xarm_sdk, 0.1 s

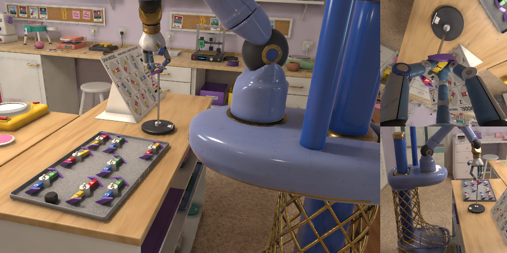R 440 -303 1013, 4 -32 -95, 99 11 1, 6, tips 0 -22 145, 5 2 146, -5 2 146. Base. Camera 83 822 1270, 17 -91 -38, -98 -20 4
arm.set_servo_cartesian([439.7, -302.9, 1013.0, 179.5, 19.0, 96.3])
arm.set_gripper_position(35)
arm.move_thumb(0.0, -22.1, 145.3)
arm.move_index(4.8, 2.0, 146.0)
arm.move_middle(-5.0, 1.9, 146.1)
base.move(0.0, 0.0, 0.0)

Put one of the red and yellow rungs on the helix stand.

arm.set_servo_cartesian([439.2, -302.6, 1012.9, 179.6, 18.7, 96.4])
arm.set_gripper_position(117)
arm.move_thumb(0.0, -1.1, 134.7)
arm.move_index(-22.8, -13.0, 121.5)
arm.move_middle(22.8, -13.0, 121.5)
base.move(0.2, 0.0, 0.0)
